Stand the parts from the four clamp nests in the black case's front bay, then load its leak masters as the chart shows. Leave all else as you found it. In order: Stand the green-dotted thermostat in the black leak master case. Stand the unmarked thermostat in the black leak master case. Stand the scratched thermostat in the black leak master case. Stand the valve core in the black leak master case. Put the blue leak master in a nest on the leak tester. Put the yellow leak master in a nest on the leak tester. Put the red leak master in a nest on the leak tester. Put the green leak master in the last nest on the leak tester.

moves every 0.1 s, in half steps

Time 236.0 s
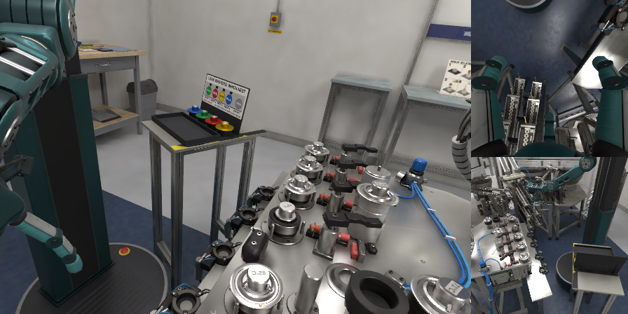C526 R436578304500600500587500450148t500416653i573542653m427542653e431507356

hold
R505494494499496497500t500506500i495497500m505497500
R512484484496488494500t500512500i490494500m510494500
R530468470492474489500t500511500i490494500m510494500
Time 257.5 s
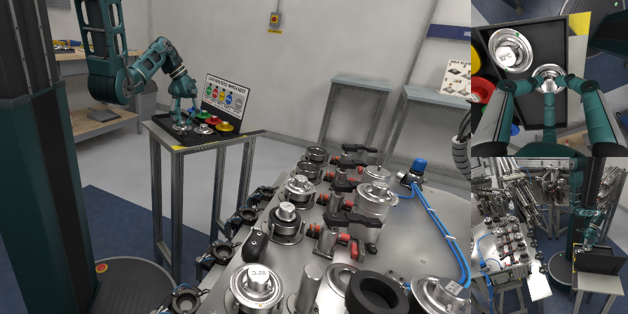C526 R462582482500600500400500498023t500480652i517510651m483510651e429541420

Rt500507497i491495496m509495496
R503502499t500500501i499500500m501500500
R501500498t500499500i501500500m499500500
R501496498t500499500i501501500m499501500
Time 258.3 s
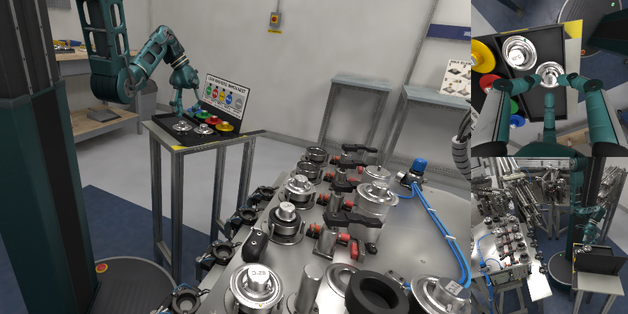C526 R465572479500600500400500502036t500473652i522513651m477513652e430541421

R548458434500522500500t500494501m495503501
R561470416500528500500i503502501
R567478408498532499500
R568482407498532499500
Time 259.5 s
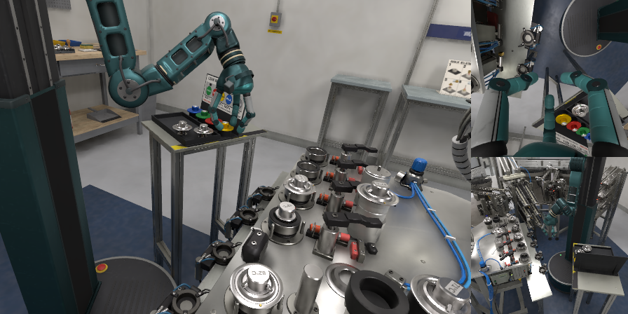C526 R506561426500600501423500564044t500469653i526515653m474515652e440540418

R567494415498532499500
R568492411498532499500
R570492407498534499500
R571492406498534499500
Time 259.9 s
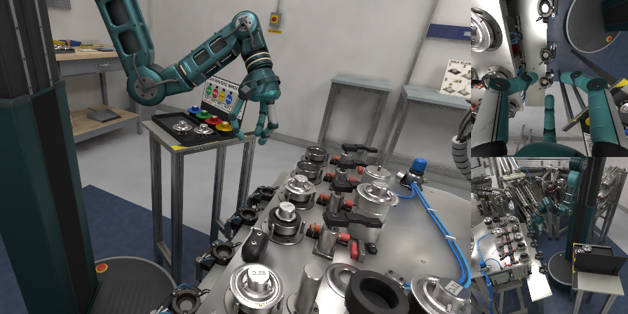C526 R522559404500600501443499582044t500469653i526515653m474515652e454537416

R571494406498534499500
R571496406498536499500
R569494409498536499500
R567494413498536499500
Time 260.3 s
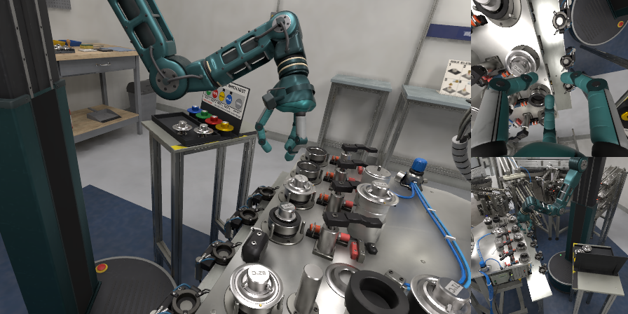C526 R536558384500600501466499594044t500469653i526515653m474515652e469530409

R557508425498528499500
R542524442498518499500
R527540469499508497500
R515546487
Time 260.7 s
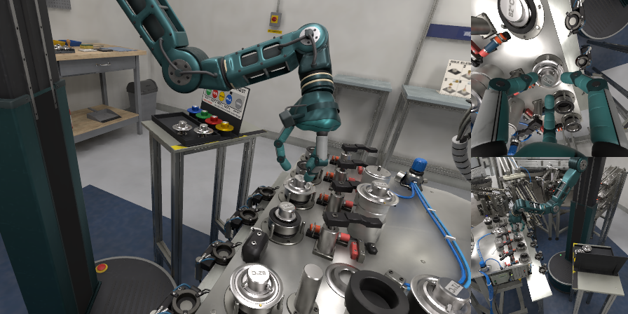C526 R544564374500600501478499597044t500469653i526515653m474515652e478524403

R505536498
R502520501
hold
R500504500
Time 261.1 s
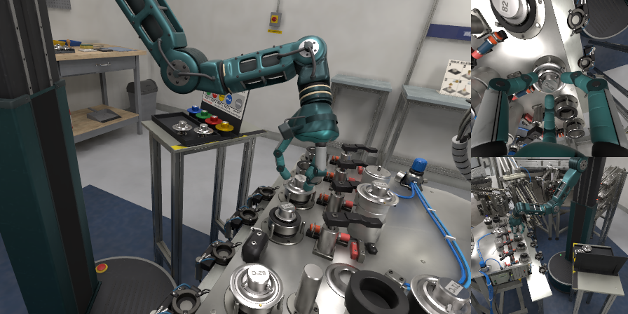C526 R545568373500600500477500597044t500469653i526515653m474515652e477525404

hold
hold
R504500502t500503500i497499500m502499500
R506500501t500509500i493496500m507496500
Rt500512500i489494500m510494500
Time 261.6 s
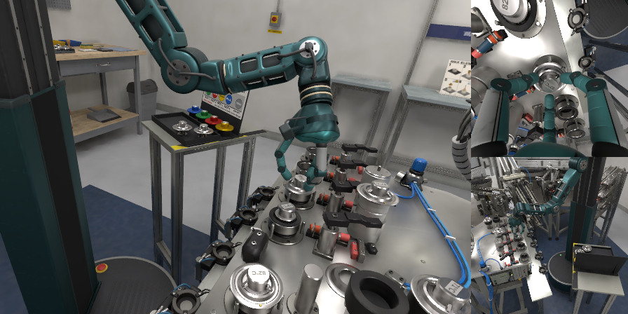C526 R545568373500600500477500597039t500473653i524514653m476514652e478524404

Rt500506500i496497500m505497500
Rt500503498i495497497m504498498
Rt500506496i490494494m508496495
R500498500m507496496
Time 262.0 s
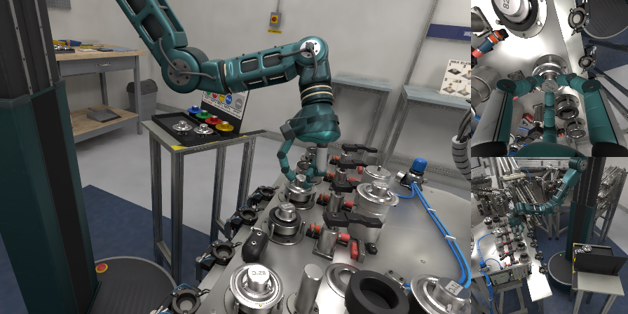C526 R545568373500600500477500597025t500479652i519511652m483510651e478524403

R500492500t500507497i490494495m508496496
R500472500t500507497
R499456502
R489448517500494500500
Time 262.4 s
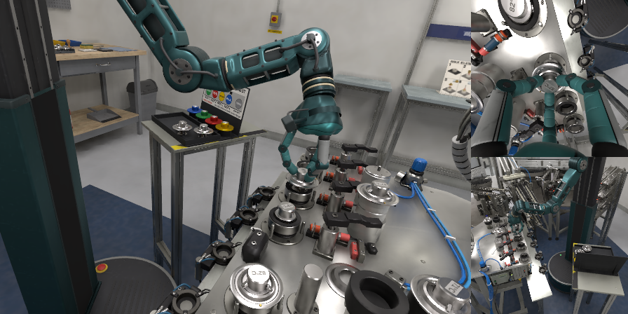C526 R545563373501600500477500597024t500479651i518511651m483510650e479524403

R477452538499488502500t500509496i488493494m509494495
R462468568499478502500t500510495i486492493m511493494
R449486591500468500500t500512495i485491492m513492493
R441494598500464500500i485491492
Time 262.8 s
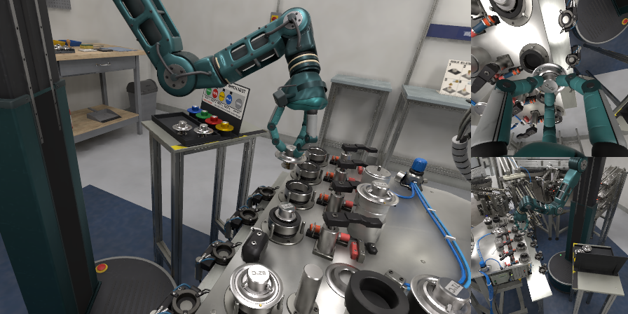C526 R538556387501600499462501593024t500480651i518511651m483510650e472529409

R439496597501464503500t500511495i485491492
R443500599501466503500i485491492
R444504600502466501500
R442506596502468501500
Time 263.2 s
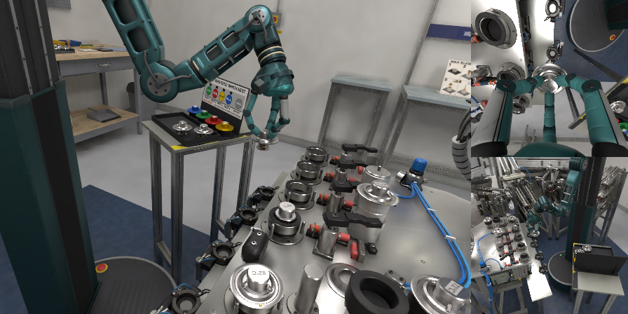C526 R525556408501600499440501580023t500480651i518511651m484509650e459535417

R437506592502468501500
R435506591502470501500
R434508593502470501500
R441508593499470502500
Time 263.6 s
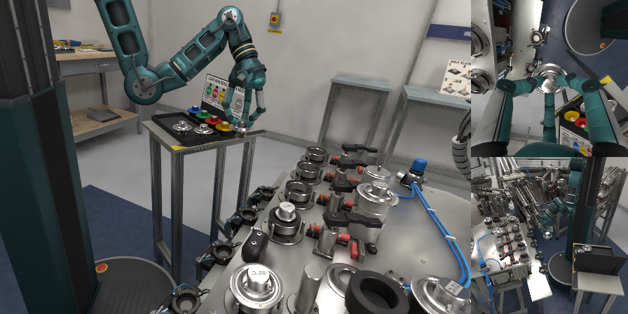C526 R513557425501600499425501566023t500480651i518510651m484509650e447539421

R443508594501470503500
R441510598502472501500
R440510600502474501500
R439510597502476501500
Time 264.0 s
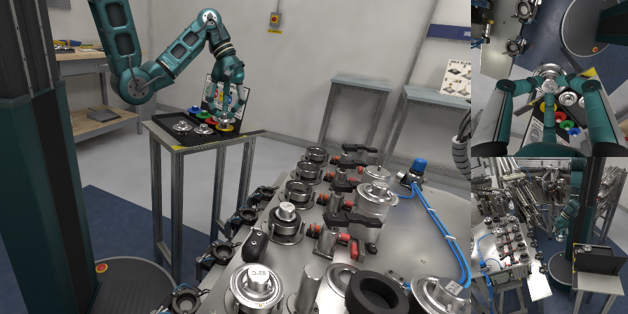C526 R498559448501600499411501546023t500480651i518510651m484509650e440540423

R440508595502476501500
R442506596502476501500
R443506599502476501500
R443506603501476503500i485490492m512492493
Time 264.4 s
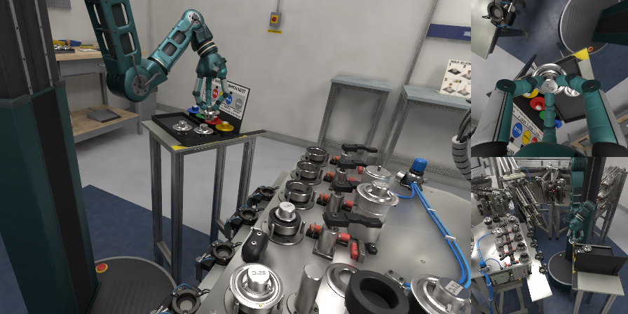C526 R485561468501600499405501530023t500480651i518510651m484509650e437539428

R443504603501476503500i486490492m512492493
R443508601502478501500i486490492m512492493
R446514596502478501500i486490492m512492493
R451524585502480501500i486490492m512491493
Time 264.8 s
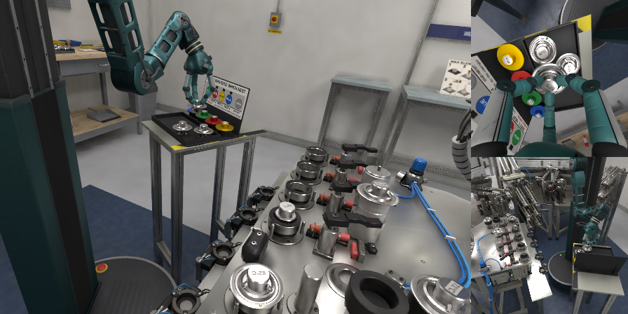C526 R473563489501600499401501513023t500480651i518510651m484509650e436537438

R459536574502486501500i486490492m512491493
R473552551502492501500i486490492m512491493
R486564529i486490492m512491493
R495568511i486490492m511491493
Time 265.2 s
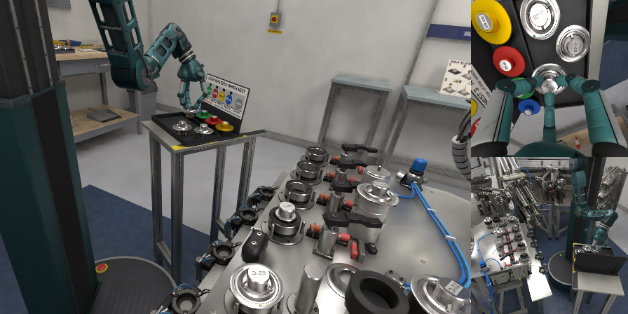C526 R467573501501600499400501506023t500480651i518510651m484509650e434536441

R499562502i486490492m511491493
R501540498i486490492m511491493
R501518498i486490492m511491493
R500506500i486490492m511491493
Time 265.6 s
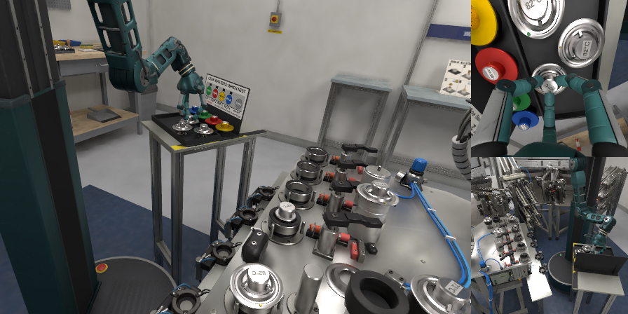C526 R466582501500600499400500506023t500480651i518510651m484509650e434537439

Ri486490493m511491494
Ri486490493m511491494
Ri486490493m511491494
R500502500t500509496i489492494m509493495
R500500500t500503499i496497499m503498499
R498500499t500499500i501500500m499500500
Rt500499500i501501500
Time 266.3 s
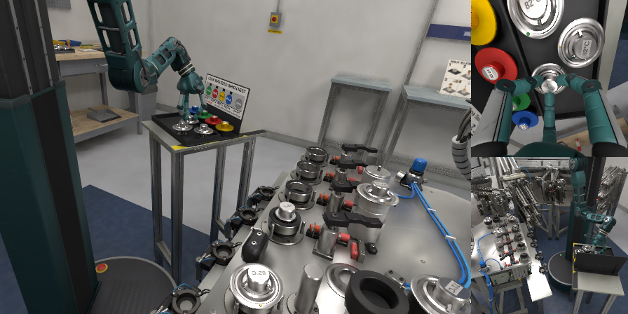C526 R466582501501600500400501506026t500478651i519511652m482510650e434537439

R500494500t500498500i502501500m499501500
R499474497t500498500i502501500m498501500
R501452494t500494500i505503500m494503500
R513444473500506500500t500493500i506503500m493504501
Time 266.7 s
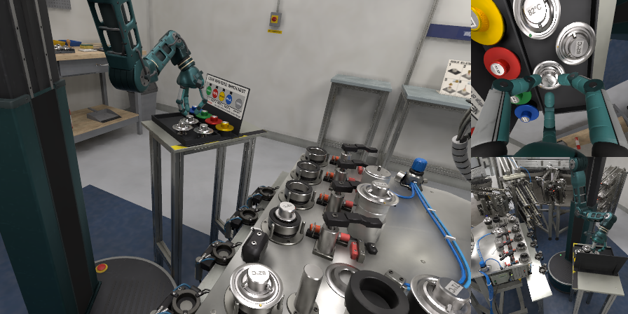C526 R466575500501600500400501506034t500474652i523513652m479512650e434537439

R526446448500512500500t500494501
R536456422500518500500i503502501m496502502
R540468406500520500500
R540476400499522502500t500499500
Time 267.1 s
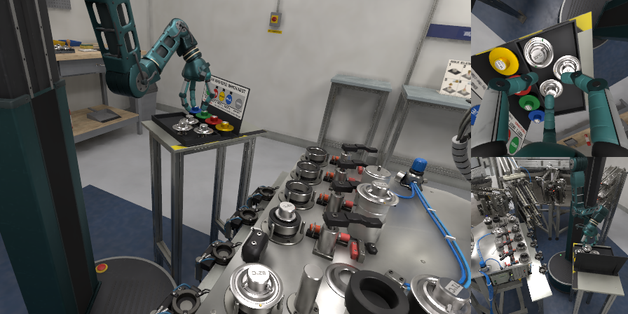C526 R474567483500600501402500519044t500469652i527515653m474515652e435539432

R541478402497522501500
R543484403498522499500m499500500
R543490403498524499500
R541494402498524499500
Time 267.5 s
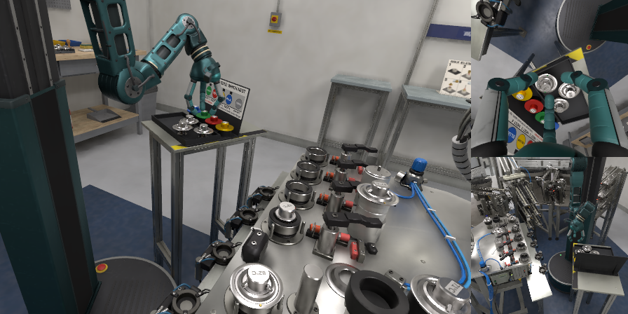C526 R483564462500600500407500536045t500469652i527515653m473515653e434540423

R540494400498524499500
R541494398498524499500
R543492394498526499500
R544494397498526499500
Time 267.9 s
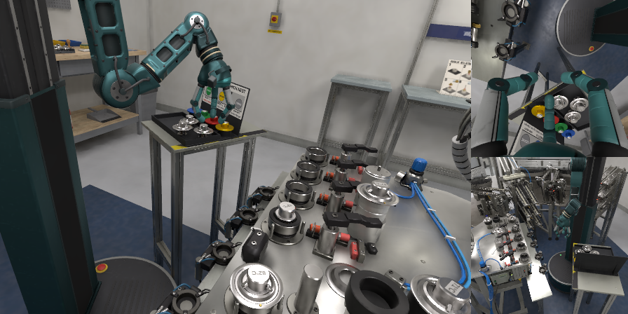C526 R492562440500600501415499553045t500469652i527515653m473516653e432541417

R543496399498528499500
R546496398498528499500
R548492399498530499500
R548492397498530499500
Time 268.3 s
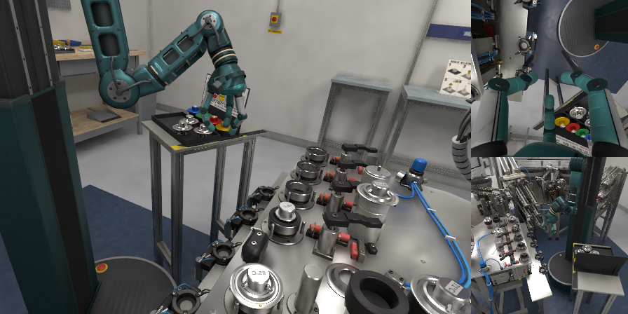C526 R502561418500600501428499569045t500469652i527515653m473516653e436541416

R548492397496530498500
R549492395496530498500
R547492396498532499500
R545494395498534499500
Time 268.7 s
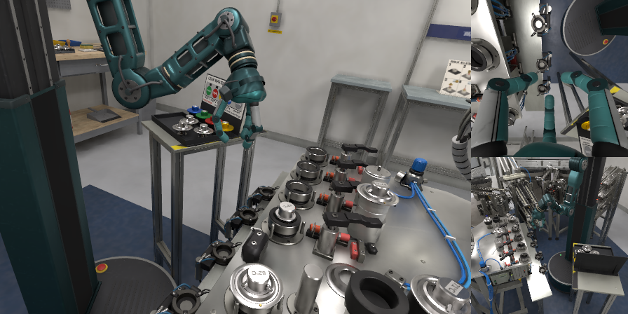C526 R511559395500600501446499584045t500469652i527515653m473516653e446539413

R544498397498534499500
R543498399498534499500
R543494399498534499500
R545494400498536499500
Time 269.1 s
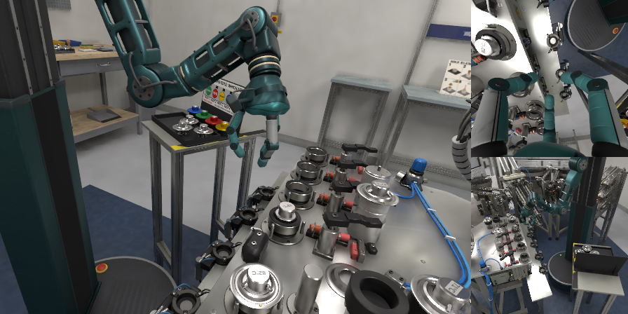C526 R520558374500600501469499595045t500469652i527515653m473516653e458535406

R549496401498538499500
R545500404498538499500
R541502407498536499500
R534514421498528499500
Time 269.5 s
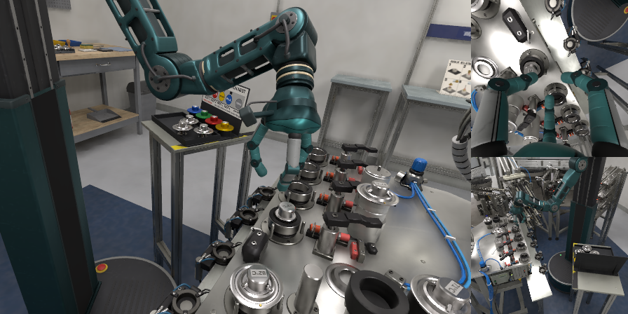C526 R529559353500600501495499600045t500469652i527515653m473516653e471527396

R528526438498518499500
R519540462498508499500
R511546478
R506536492
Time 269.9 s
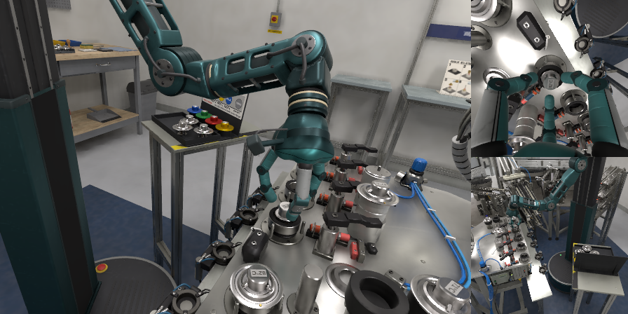C526 R533567346500600501501499600045t500469652i527515653m473516653e475523391

R503518499498500499500
hold
R499502502
hold
